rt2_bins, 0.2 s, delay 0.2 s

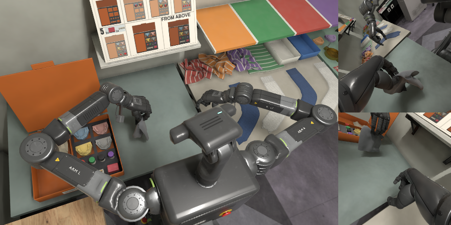R 367 -211 937, -1 18 -98, 76 64 11, 28, tips 15 17 124, 15 76 126, 6 43 74, -10 40 66, -22 40 59. L 397 89 972, 1 0 -100, 15 99 0, 0, tips 16 -41 123, 21 -56 125, 4 -56 125, -13 -51 122, -28 -52 109. Base. Camera -114 215 1901, 46 -23 -86, -34 -94 7

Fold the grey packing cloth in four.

0 128 128 128 128 128 128 181 128 128 128 128 128 128 128 128 128 128 128 128 128 128 128 126 139 121 127 127 136 255 128 128 128 128 128 128 128 128 128 128 128 128 128 128 128 128 128 128
